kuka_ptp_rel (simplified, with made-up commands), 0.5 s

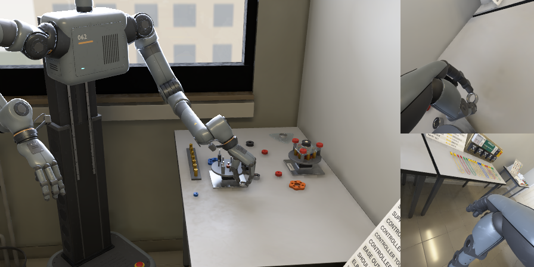R joints -10 116 -38 124 7 -15 102, 443 -405 226, 0 0 -100, 100 0 0, 96, tips 17 -13 122, 29 106 123, 6 107 125, -18 107 121. L joints 19 17 -25 72 -8 -60 59, 635 252 62, 0 1 -100, -90 -44 -1, 9, tips 16 -28 124, 25 -64 125, 6 -44 71, -13 -41 63. Torso joints 808. Base. Camera 1541 -894 883, -64 65 -40, 71 71 1

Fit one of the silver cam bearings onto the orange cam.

R: PTP_REL {A1 -0.15, A2 -0.07, A3 0.21, A4 0.01, A5 0.30, A6 -0.09, A7 -0.31}
L: PTP_REL {A1 -7.11, A2 -2.94, A3 4.85, A4 14.89, A5 -9.24, A6 -19.60, A7 11.08}
L: GRIP(0.0)
